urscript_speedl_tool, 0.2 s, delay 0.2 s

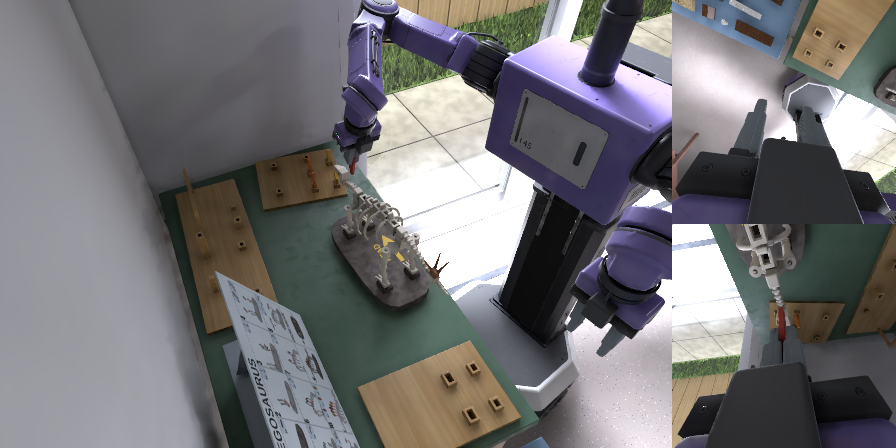R 4 770 921, -14 95 28, -90 0 -45, 6. L 350 672 381, 0 100 0, -59 0 80, 40. Base. Camera 1822, -3 74 68, 100 4 0

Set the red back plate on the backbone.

speedl(in_tool([0.136, -0.009, -0.054, -0.01, 0.00, -0.04]), a=5) # right
rq_move(249) # right
speedl(in_tool([0.000, 0.000, 0.000, 0.00, 0.00, 0.00]), a=5) # left
rq_move(145) # left
set_base([0.000, 0.000, 0.00])
